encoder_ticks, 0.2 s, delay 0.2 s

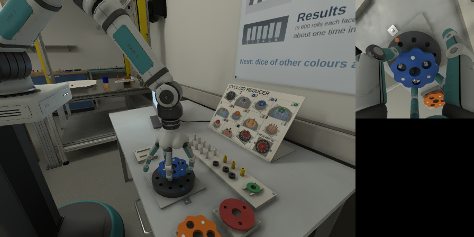R joints 25 48 97 0 35 52, 564 -237 80, 0 0 -100, 21 -98 0, 96, tips 0 -57 147, 89 -29 145, 33 44 146, -33 45 147, -89 -29 145. Torso joints 671. Base. Camera 464 -688 436, 24 90 -37, 96 -27 -3
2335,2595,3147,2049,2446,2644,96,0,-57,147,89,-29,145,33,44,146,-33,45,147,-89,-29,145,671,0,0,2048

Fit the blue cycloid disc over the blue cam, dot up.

2335,2601,3144,2049,2445,2644,81,0,-33,142,89,-29,145,17,26,141,-19,29,143,-89,-29,145,671,0,0,2048
